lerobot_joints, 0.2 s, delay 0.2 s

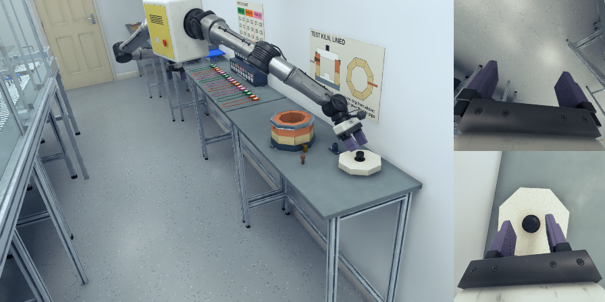R joints 10 78 -51 51 56 -31 -95, 274 -889 945, 10 -62 -78, -99 -14 -2, 50. L joints -52 44 32 121 52 -81 31, 170 522 952, 0 0 -100, 50 -87 0, 94. Torso joints 516. Base. Camera -732 -1691 1636, 42 77 -48, 84 -53 -12
{"right_j1.pos": 9.6, "right_j2.pos": 78.2, "right_j3.pos": -51.5, "right_j4.pos": 51.1, "right_j5.pos": 55.8, "right_j6.pos": -31.1, "right_j7.pos": -94.8, "right_grip.pos": 53, "left_j1.pos": -52.2, "left_j2.pos": 43.7, "left_j3.pos": 32.1, "left_j4.pos": 120.8, "left_j5.pos": 52.0, "left_j6.pos": -81.2, "left_j7.pos": 31.4, "left_grip.pos": 100, "t1.pos": 516.4, "forward.pos": 0.0, "left.pos": 0.0, "turn_left.pos": 0.0}

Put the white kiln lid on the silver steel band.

{"right_j1.pos": 11.9, "right_j2.pos": 75.0, "right_j3.pos": -51.3, "right_j4.pos": 45.5, "right_j5.pos": 55.3, "right_j6.pos": -29.7, "right_j7.pos": -99.7, "right_grip.pos": 53, "left_j1.pos": -52.2, "left_j2.pos": 43.7, "left_j3.pos": 32.1, "left_j4.pos": 120.7, "left_j5.pos": 52.0, "left_j6.pos": -81.2, "left_j7.pos": 31.4, "left_grip.pos": 100, "t1.pos": 516.4, "forward.pos": 0.1, "left.pos": -0.1, "turn_left.pos": 0.0}
